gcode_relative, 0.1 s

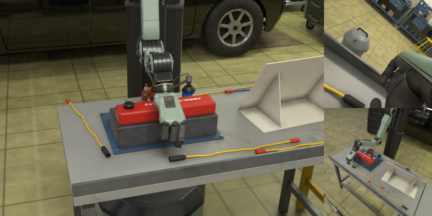R 639 171 81, 2 -3 -100, 93 38 1, 18, tips 22 30 129, 23 82 130, 8 52 90, -13 49 79. Base. Camera 1865 279 843, -88 -11 -46, -13 99 2

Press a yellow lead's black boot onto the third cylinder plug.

G91 G1 X-5.4 Y8.9 Z-8.9 A-0.2 B-0.3 C0.7 S17.9
